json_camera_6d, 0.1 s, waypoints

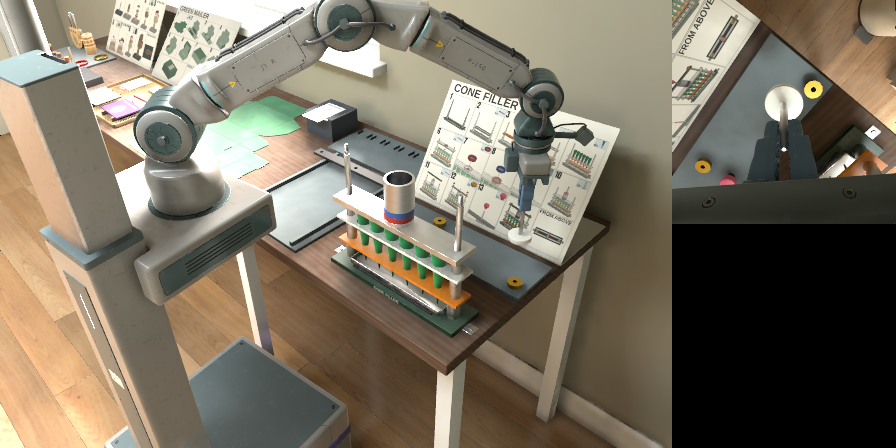R 363 -42 1135, 7 81 58, -7 58 -81, 7. Base. Camera 832, -7 -81 -58
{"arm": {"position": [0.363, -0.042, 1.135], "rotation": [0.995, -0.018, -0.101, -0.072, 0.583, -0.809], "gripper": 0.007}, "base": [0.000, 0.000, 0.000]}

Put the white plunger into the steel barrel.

{"arm": {"position": [0.350, -0.065, 1.120], "rotation": [0.995, -0.015, -0.100, -0.073, 0.582, -0.810], "gripper": 0.000}, "base": [0.000, 0.000, 0.000]}
